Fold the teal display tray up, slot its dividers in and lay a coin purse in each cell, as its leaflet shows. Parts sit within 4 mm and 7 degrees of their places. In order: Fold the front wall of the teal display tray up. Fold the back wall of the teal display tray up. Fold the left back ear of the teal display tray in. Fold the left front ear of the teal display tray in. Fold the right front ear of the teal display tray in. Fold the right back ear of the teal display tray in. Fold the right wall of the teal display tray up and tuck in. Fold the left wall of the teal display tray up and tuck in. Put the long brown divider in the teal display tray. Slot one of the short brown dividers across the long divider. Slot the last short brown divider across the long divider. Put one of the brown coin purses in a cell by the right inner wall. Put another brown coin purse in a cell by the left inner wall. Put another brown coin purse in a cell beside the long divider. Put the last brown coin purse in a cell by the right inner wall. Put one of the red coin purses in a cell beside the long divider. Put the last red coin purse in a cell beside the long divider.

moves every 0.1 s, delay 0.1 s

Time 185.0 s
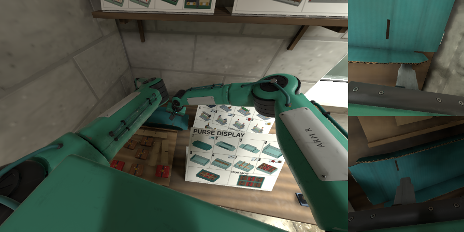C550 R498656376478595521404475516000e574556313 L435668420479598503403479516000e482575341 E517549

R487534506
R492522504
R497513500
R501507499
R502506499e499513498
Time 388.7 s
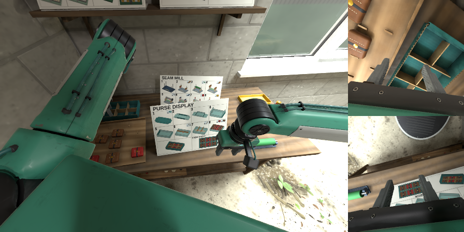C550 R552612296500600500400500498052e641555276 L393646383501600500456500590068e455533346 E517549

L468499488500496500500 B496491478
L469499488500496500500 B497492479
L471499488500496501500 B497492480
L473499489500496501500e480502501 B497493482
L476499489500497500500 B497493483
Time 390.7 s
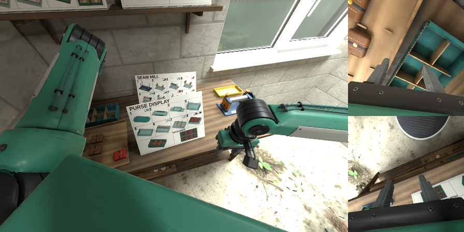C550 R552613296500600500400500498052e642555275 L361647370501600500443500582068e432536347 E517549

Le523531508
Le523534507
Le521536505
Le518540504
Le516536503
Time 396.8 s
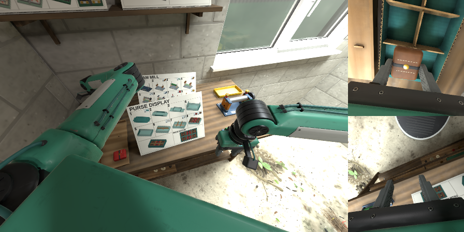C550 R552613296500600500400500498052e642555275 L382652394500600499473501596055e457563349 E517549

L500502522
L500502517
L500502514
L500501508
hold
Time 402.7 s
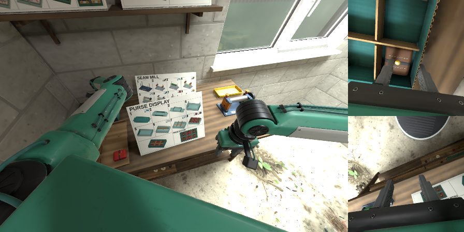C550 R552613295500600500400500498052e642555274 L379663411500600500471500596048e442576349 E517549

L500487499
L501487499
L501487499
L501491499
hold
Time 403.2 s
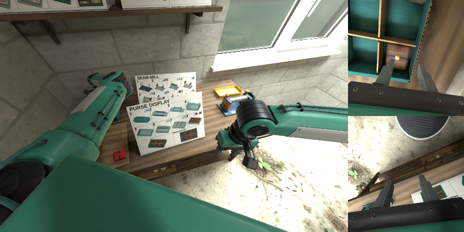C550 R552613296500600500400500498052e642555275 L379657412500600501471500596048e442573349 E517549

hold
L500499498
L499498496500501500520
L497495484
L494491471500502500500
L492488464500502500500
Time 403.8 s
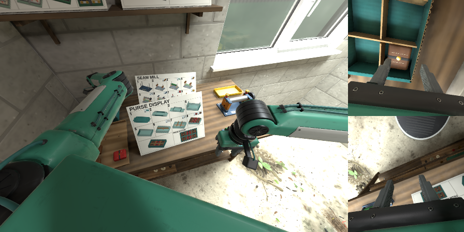C550 R552613295500600500400500498052e642555274 L378657409500600500472500596068e444571349 E517549

L492488463500502500500
L491493460500502500500
L489497455499503500500
L488499452499503500500
L487499451500502500500
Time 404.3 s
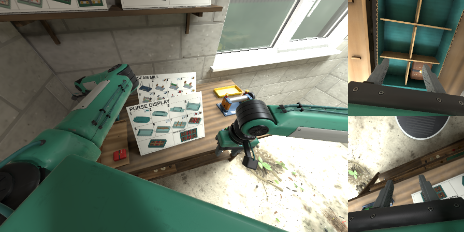C550 R552613296500600500400500498052e642555275 L373653389500600501476500597068e451565350 E517549

L488500451500502500500
L489500451500502500500
L489500452499503500500
L488499452
L488499453500502500500
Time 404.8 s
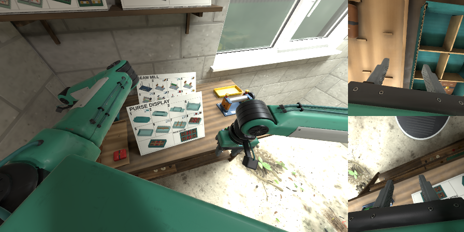C550 R552613296500600500400500498052e642555275 L367653364500600501480499598068e451562350 E517549

L488499453500502500500
L492502459499502501500
L496504465499502501500
L499506468500502500500
L499506469
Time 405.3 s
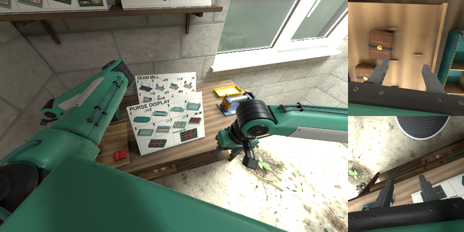C550 R552613296500600500400500498052e642555275 L362654342500600500484500599068e447562350 E517549

L498506469500501500500
L498505470500502500500
L499502481
L500500492
hold
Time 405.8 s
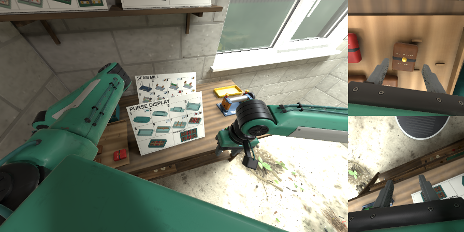C550 R552613296500600500400500498052e642555275 L361657328500600501487499599068e443564350 E517549

hold
L501507499500499500500
L501514498500498500500
L501518497500498500500
L500516497500498500500
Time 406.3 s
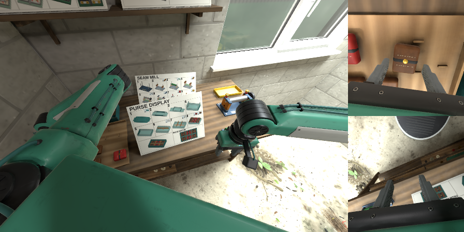C550 R552613296500600500400500498052e642555275 L362661328500600500486500599068e442566350 E517549

L500510498
hold
hold
hold
L501499499500500500482
hold
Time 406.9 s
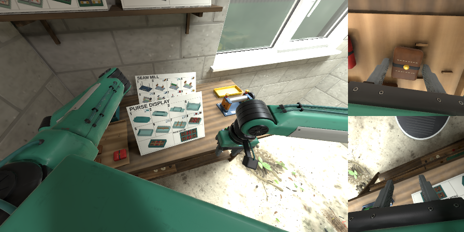C550 R552613296500600500400500498052e642555275 L362665328500600500484500599068e441569350 E517549

hold
hold
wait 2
L500489499
L499479501500499500500
L497471511
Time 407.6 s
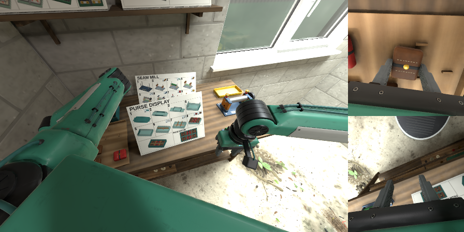C550 R552613296500600500400500498052e642555275 L362664327500600500484500599055e442569350 E517549

L495470522500498500500
L492478532500498500500
L490488537500498500500
L490494539500497500500
L490496539
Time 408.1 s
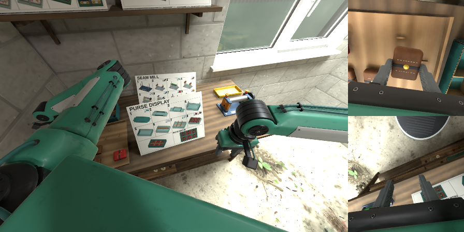C550 R552613296500600500400500498052e642555275 L358653340500600500481500598055e443562351 E517549

L490498540501498500500
L489499542501498501500
L488499543501498501500
L488500544501498500500
L488500544501497500500
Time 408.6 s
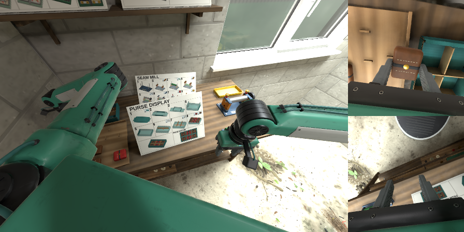C550 R552613296500600500400500498052e642555275 L352652363500600500477500597055e439564350 E517549

L488500543
L488499543501498500500
L488499541501498500500
L491500532
L494502521
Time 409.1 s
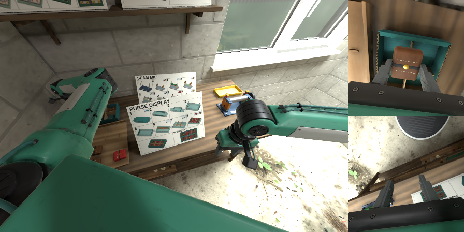C550 R552613296500600500400500498052e642555275 L346652386500600500472500596055e426569348 E517549

L496503515501499500500
L497503512
L498501507
L499499502
hold
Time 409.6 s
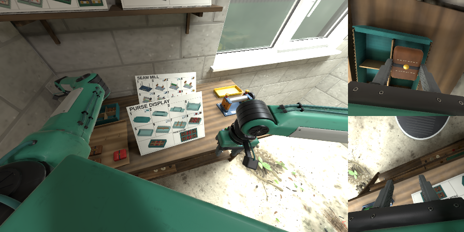C550 R552613296500600500400500498052e642555274 L343655395500600500471500596055e419573346 E517549

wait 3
L501498499
hold
hold
L501502499
L500506499
L499509499
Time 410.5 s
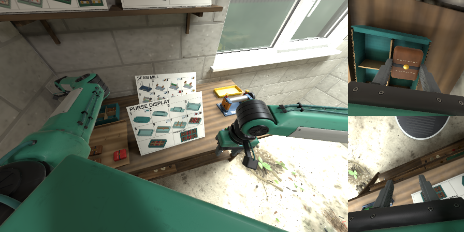C550 R552613296500600500400500498052e642555275 L343655395500600500471500596055e418573346 E517549

L499508500
L500504499
hold
hold
L501498499
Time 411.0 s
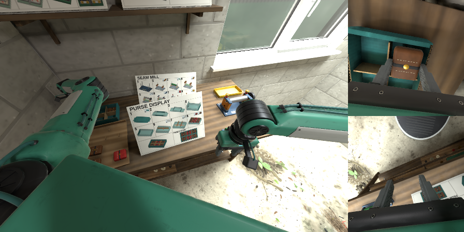C550 R552613296500600500400500498052e643555274 L343659395500600500471500596055e417576345 E517549

L501499499500500501514
L500499499500500501513
L501498499500500500500
L501498498
hold
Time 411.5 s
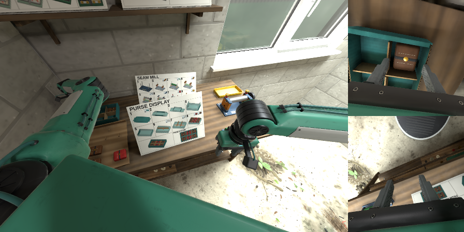C550 R552613296500600500400500498052e642555274 L343659396500600500471500596068e417576345 E517549

hold
hold
L502493498
L504487495
L512484483
L521485469
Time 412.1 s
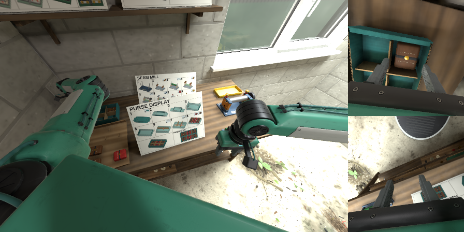C550 R552613296500600500400500498052e643555274 L343657395500600500471500596068e419574346 E517549

L526490460
L526496458
L524500457499501500500
L523501458
L524501458
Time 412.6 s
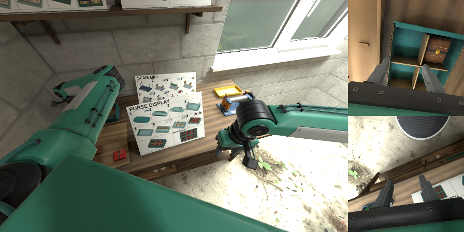C550 R552613296500600500400500498052e642555275 L355653376500600501472499596068e439566350 E517549

L525499458500501500500
L526499457
L526499457499501500500
L525500458
L525500458499501499500
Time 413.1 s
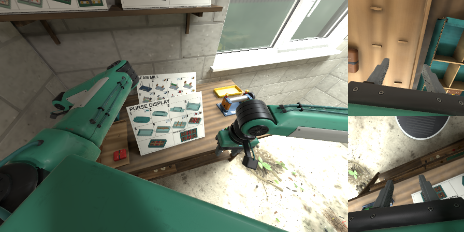C550 R552613296500600500400500498052e642555275 L368653355499600501473499596068e453562350 E517549

L525500458
L525501459500501500500
L522503463500501500500
L519505466
L517507468499501500500
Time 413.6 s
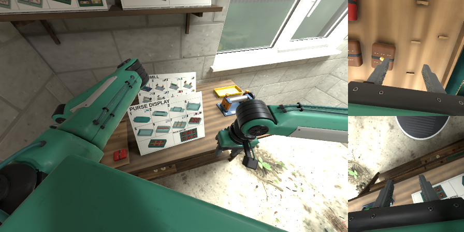C550 R552613296500600500400500498052e642555275 L380654334500600501475499597068e463560349 E517549

L515508470
L510505481500501500500
hold
hold
hold
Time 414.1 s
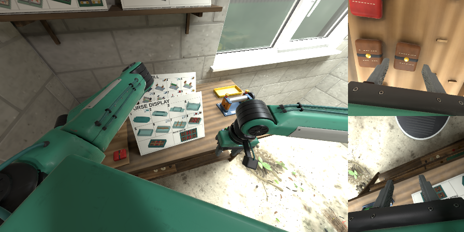C550 R552613296500600500400500498052e642555275 L387657323499600501476499597068e467563348 E517549

hold
hold
L499500499
hold
hold
hold
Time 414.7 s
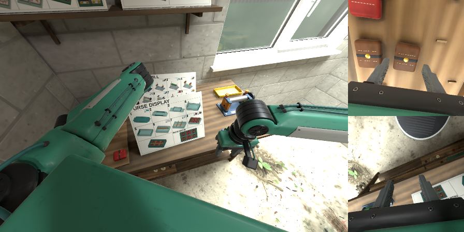C550 R552613296500600500400500498052e642555275 L386657323500600500476500597068e466563348 E517549

L500507499
L500515498
L499518498
L499516498
L500510499
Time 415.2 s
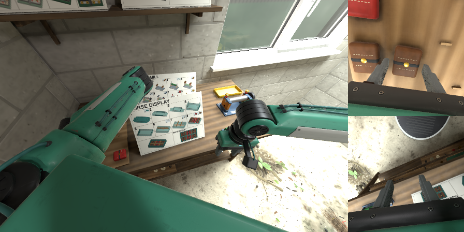C550 R552613296500600500400500498052e642555275 L386664323500600500476500597068e465567348 E517549

hold
L500500499500499500500
L500499499
hold
L500499499500500500482
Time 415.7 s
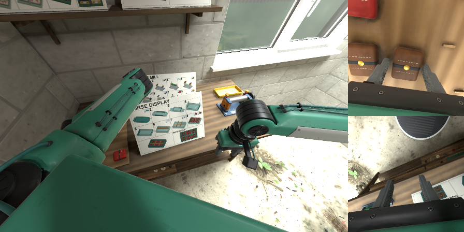C550 R552613296500600500400500498052e642555275 L386665323500600500475500597068e465569348 E517549

hold
hold
hold
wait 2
L500489500
L498479502
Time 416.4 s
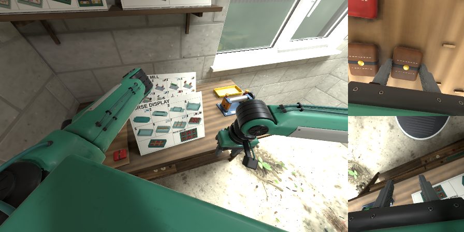C550 R552613296500600500400500498052e642555275 L386665323500600500475500597055e465569348 E517549

L493471509
L487471518
L480479526500499500500
L477489531
L476495533500499500500
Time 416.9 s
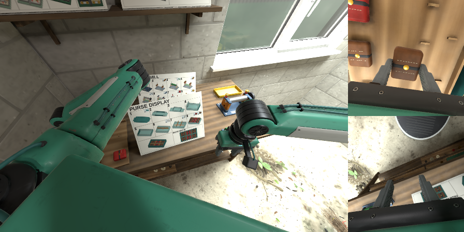C550 R552613296500600500400500498052e642555275 L380653332500600500475500597055e463560349 E517549

L476496533501499500500
L475497533501499500500
L475499533
L475500534
L476500533501499500500
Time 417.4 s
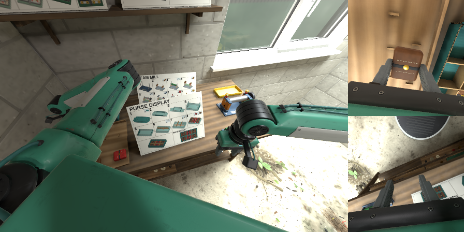C550 R552613296500600500400500498052e642555275 L367652350500600500473500596055e454561350 E517549

L476500534
L476499534
L475499534500499501500
L476500532
L483501525
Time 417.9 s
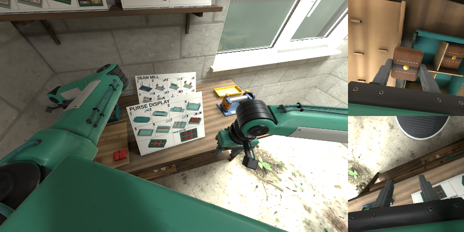C550 R552613296500600500400500498052e642555275 L354653368500600499472501596055e441565350 E517549

L488502516
L492503512
L493502511
L496501507501500500500
hold
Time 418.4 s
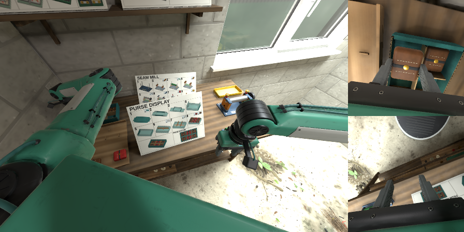C550 R552613296500600500400500498052e642555275 L348654377500600500472500596055e432569349 E517549

hold
hold
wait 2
L501498498
L502498498
hold
